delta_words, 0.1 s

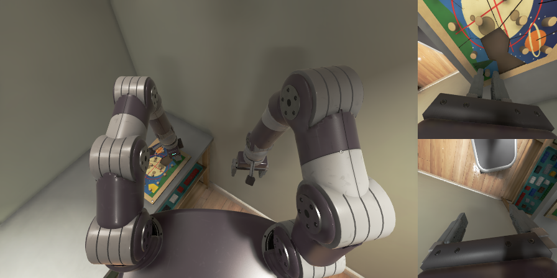R 147 686 305, 0 100 0, -100 0 6, 94. L -149 808 448, 11 99 4, -30 -1 95, 21. Base. Camera 1608, 0 83 56, 100 0 0

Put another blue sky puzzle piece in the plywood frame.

R right 0 tipaway 0 L right 1 up 17 tipaway 0 B500500500
